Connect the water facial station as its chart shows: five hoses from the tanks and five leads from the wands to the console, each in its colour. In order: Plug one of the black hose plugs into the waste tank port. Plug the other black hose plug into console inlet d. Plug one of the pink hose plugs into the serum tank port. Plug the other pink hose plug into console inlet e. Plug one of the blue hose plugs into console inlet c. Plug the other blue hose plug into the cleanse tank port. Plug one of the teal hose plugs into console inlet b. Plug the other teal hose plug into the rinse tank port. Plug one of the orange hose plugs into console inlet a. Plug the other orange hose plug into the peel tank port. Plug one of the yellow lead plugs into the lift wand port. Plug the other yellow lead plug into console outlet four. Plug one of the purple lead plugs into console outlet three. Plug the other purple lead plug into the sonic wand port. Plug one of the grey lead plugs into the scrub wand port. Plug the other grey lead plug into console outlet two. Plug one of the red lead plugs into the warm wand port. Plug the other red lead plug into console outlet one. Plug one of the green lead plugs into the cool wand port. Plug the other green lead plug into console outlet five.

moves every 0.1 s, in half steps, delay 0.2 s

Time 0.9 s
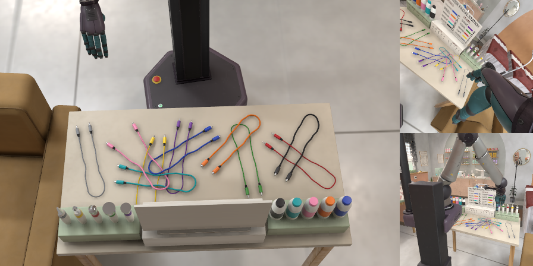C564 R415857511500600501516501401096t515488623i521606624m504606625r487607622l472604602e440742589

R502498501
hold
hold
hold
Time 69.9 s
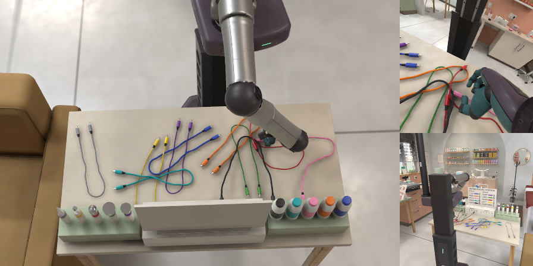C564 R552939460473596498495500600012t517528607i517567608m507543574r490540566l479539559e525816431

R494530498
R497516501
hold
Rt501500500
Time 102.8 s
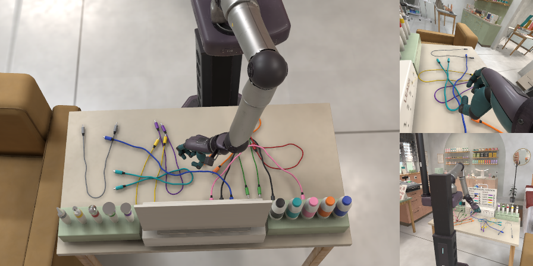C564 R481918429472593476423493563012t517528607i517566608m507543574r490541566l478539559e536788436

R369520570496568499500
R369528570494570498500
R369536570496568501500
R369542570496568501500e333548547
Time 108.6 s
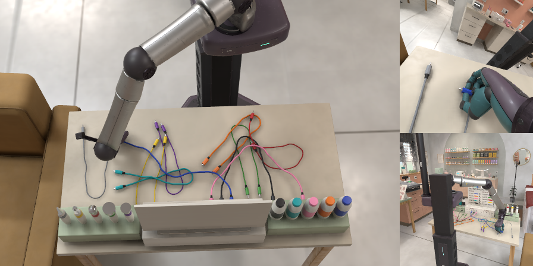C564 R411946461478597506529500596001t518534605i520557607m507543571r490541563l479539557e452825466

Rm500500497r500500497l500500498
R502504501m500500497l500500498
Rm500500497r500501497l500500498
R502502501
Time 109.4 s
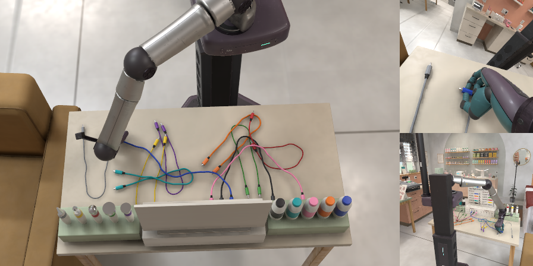C564 R410946461478597506529500596000t518535605i519557607m507544564r490542557l479540552e452825466

Rm500501499r499501499l500501499
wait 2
R504484499
R511462500
R526428492500498500500
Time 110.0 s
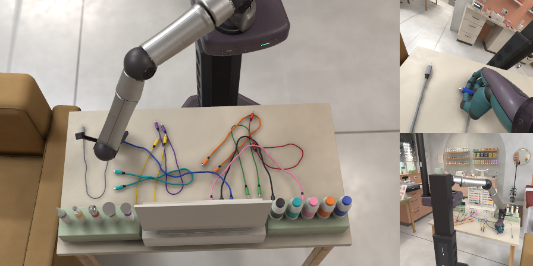C564 R410946461478597506529500596001t518535605i519557608m507545562r490543556l478542551e452825466

R543402486500494500500
R564382476500484500500
R579370469499476502500
R589366466499470502500e561346473
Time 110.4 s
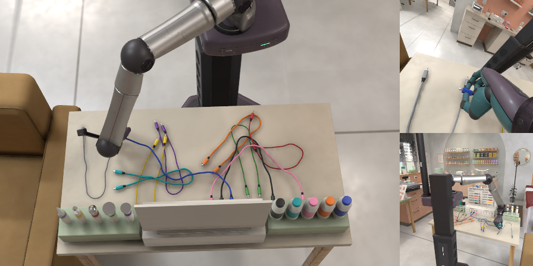C564 R415934459478597506527501596001t518535605i519557608m507545562r490543556l478542551e452813465

R593364465501468503500
R595368466501468503500
R597370466501468503500
R603376467501468503500
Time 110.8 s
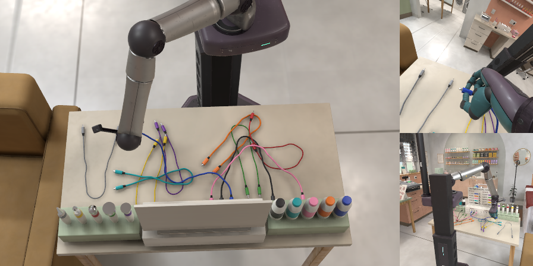C564 R430911453475597501509501600001t518535605i519557608m507545562r490543556l478542551e461787460

R609380467501468503500
R618384467501468503500
R621390469499466502500
R626394468499466502500
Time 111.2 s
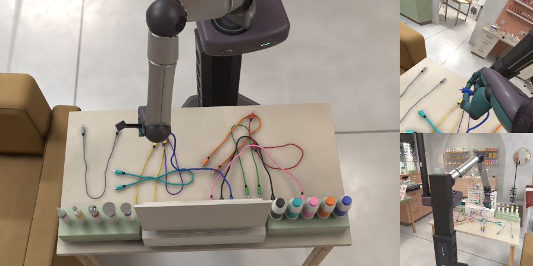C564 R448890446474596496490501599001t518535605i519557608m507545562r490543556l478542551e475766460

R630400470499466502500
R634404469501468503500
R638410470501468503500
R642420472499468502500
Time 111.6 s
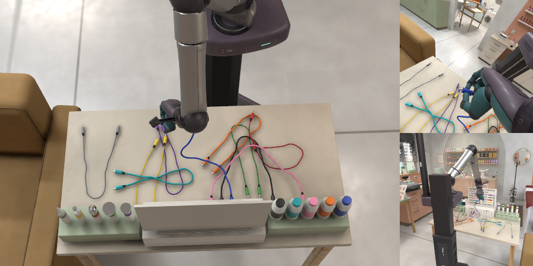C564 R470872440474596490470501595001t518535605i519557608m507545562r490543556l478542551e490750465

R647430476499466502500
R652446478499464502500
R659462478499464502500
R662484481497462501500
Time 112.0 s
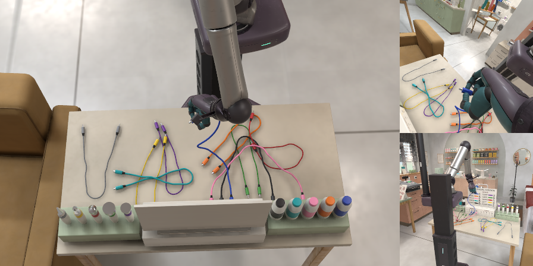C564 R494858435475596485451501587001t518535605i519557608m507545562r490543556l478542551e503742470

R663502483497462501500
R660524487497464501500
R656540490497464501500
R653556493497466501500
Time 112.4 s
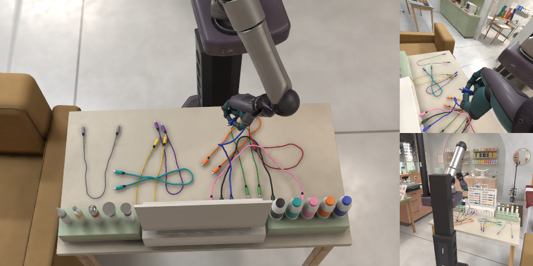C564 R522856431477595479433501574001t518535605i519557608m507545562r490543556l478542551e515742468

R648566495497466501500
R642576495497466501500t504518490i505480485
R636584493497466501500
R631592489498466499500
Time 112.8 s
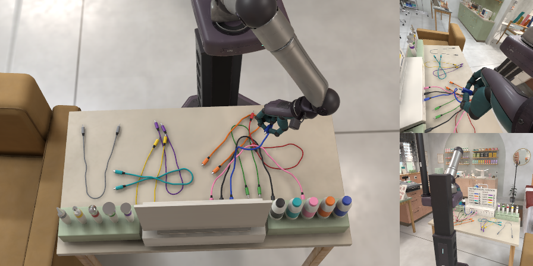C564 R549865429481594473419500559001t518535605i519556608m507545562r490543556l478542551e529751457

R627598483498466499500
R621606477496466499500
R612612472496466499500
R601620466496466499500
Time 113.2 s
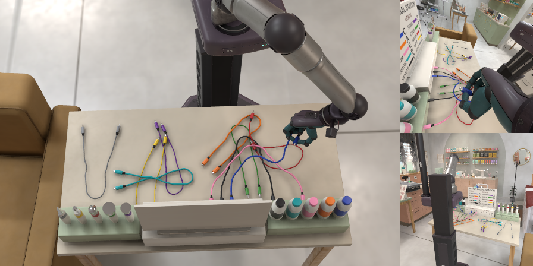C564 R573881427485594469409500542001t519535605i519556608m507545562r490543556l478542551e548767449

R594626463496466499500
R587632459496466499500
R581634457496466499500
R574634454496466499500
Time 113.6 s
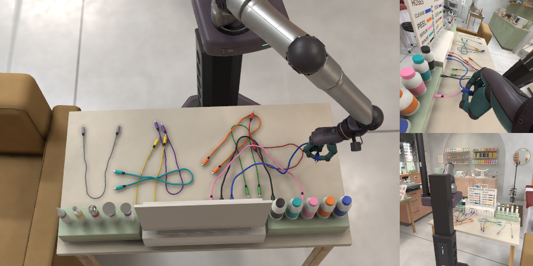C564 R591902421492594466403500523001t519535605i519556608m507545562r490543556l478542551e564787447

R567628454496468499500
R550608454496476499500
R534588457496484499500
R517564459
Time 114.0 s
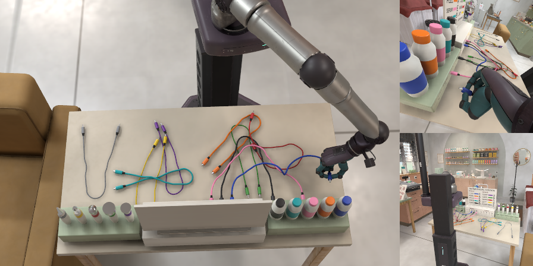C564 R605925413498593463400500505001t519535605i519556608m507545562r490543556l478542551e576811450

R506548466499494497500
R500528477
hold
hold
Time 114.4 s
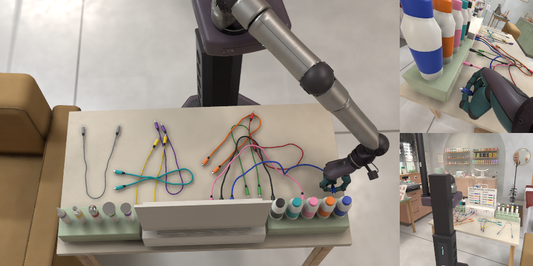C564 R608937406500593463400500499001t519535605i519556608m507545562r490543556l478542551e579828455

hold
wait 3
R496498501t501518490
hold
hold
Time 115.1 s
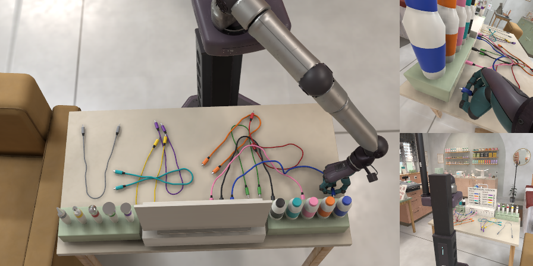C564 R608938405501593462400501499001t519535605i519556608m507545562r490543556l478542551e579830455

R496496501
hold
hold
R497498501
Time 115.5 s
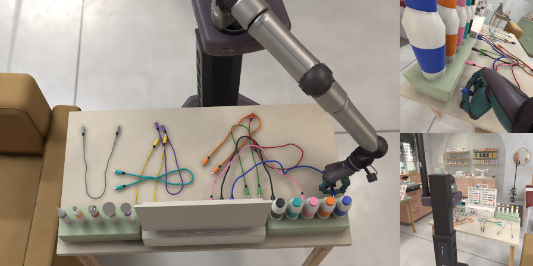C564 R608938405501593462400501499001t519535605i519556608m507545562r490543556l478542551e579830455

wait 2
R499498496508500501500
R500500489517500500500
R498500487517500500500
R498498489
